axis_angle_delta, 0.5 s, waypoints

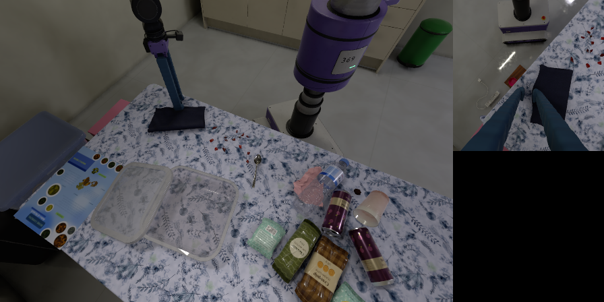R 36 -770 29, -3 0 -100, 98 -18 -3, 30. Camera 794 -712 720, -52 10 -85, 27 96 -5

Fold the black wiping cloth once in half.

position: 0.1 -0.5 0.3; rotation: 0.00 -0.17 0.99 1.6
